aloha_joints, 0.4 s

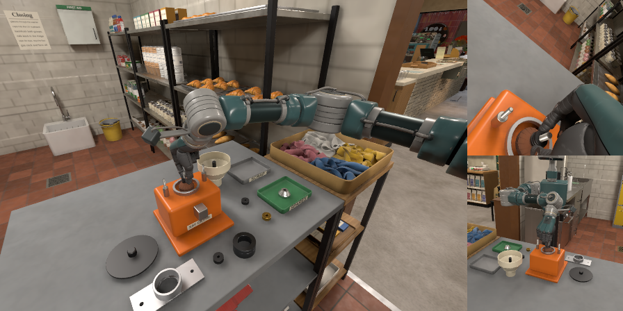R joints 92 14 -84 79 54 -90 78, 652 42 151, 0 0 -100, 97 -25 0, 6, tips 15 31 124, 15 60 126, 6 44 67, -9 40 59, -21 39 54. Torso joints 647. Base. Camera 262 326 467, 55 -69 -48, -79 -62 -1
[1.604, 0.239, -1.467, 1.387, 0.941, -1.563, 1.367, 0.06, 0.015, 0.031, 0.124, 0.015, 0.060, 0.126, 0.006, 0.044, 0.067, -0.009, 0.040, 0.059, -0.021, 0.039, 0.054, 0.647, 0.000, 0.000, 0.000]

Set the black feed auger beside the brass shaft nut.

[1.674, 0.231, -1.449, 1.365, 1.001, -1.598, 1.335, 0.00, 0.016, 0.038, 0.123, 0.016, 0.053, 0.123, 0.006, 0.044, 0.065, -0.011, 0.041, 0.058, -0.021, 0.040, 0.053, 0.647, 0.000, 0.000, 0.000]
